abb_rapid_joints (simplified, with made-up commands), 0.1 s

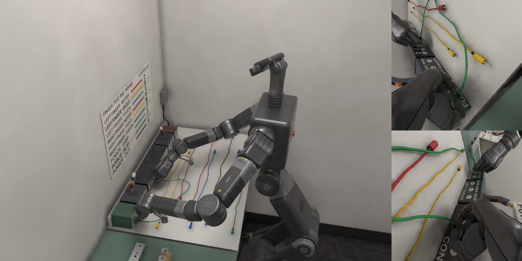R joints 45 3 -60 64 49 -40 -63, 554 108 35, 59 5 -81, -8 100 -1, 1, tips 19 35 106, 19 57 108, 6 45 62, -10 44 56, -22 42 51. L joints 35 60 -48 78 91 -44 -104, 515 413 36, 56 25 -79, -7 96 26, 1, tips 19 -35 107, 18 -57 108, 7 -45 62, -10 -43 56, -22 -42 51. Torso joints 367. Base. Camera -180 1482 1296, 29 -80 -53, -94 -34 -1
T_ROB_R: MoveAbsJ [45.3,3.2,-59.8,64.0,48.6,-39.7,-63.2], v10, fine, tool0;
T_ROB_R: g_MoveTo 1.1;
T_ROB_R: Set_thumb [18.5,35.2,106.3];
T_ROB_R: Set_index [18.8,57.4,107.7];
T_ROB_R: Set_middle [6.2,45.3,62.5];
T_ROB_R: Set_ring [-10.2,43.7,55.5];
T_ROB_R: Set_little [-22.3,41.7,50.9];
T_ROB_L: MoveAbsJ [34.5,59.8,-48.4,77.7,91.3,-43.5,-103.7], v10, fine, tool0;
T_ROB_L: g_MoveTo 1.3;
T_ROB_L: Set_thumb [18.8,-34.6,106.9];
T_ROB_L: Set_index [18.4,-56.6,108.2];
T_ROB_L: Set_middle [6.7,-45.1,62.2];
T_ROB_L: Set_ring [-10.4,-43.0,55.6];
T_ROB_L: Set_little [-22.0,-42.4,50.8];
Set_torso [366.6];
Set_base [0.0,0.0,0.0];

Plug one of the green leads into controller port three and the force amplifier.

T_ROB_R: MoveAbsJ [45.5,3.2,-59.8,63.4,49.1,-39.4,-63.8], v30, fine, tool0;
T_ROB_R: g_MoveTo 0.0;
T_ROB_R: Set_thumb [18.5,34.2,106.3];
T_ROB_R: Set_index [17.8,57.4,107.7];
T_ROB_R: Set_middle [6.2,45.7,61.9];
T_ROB_R: Set_ring [-10.3,43.9,55.2];
T_ROB_R: Set_little [-21.9,41.7,51.2];
T_ROB_L: MoveAbsJ [34.6,59.7,-48.4,77.5,91.3,-43.5,-103.9], v30, fine, tool0;
T_ROB_L: g_MoveTo 0.0;
T_ROB_L: Set_thumb [18.8,-33.6,106.9];
T_ROB_L: Set_index [18.4,-56.6,109.2];
T_ROB_L: Set_middle [6.7,-44.3,62.8];
T_ROB_L: Set_ring [-10.6,-43.2,55.3];
T_ROB_L: Set_little [-22.1,-42.2,51.2];
Set_base [0.0,-0.1,0.0];
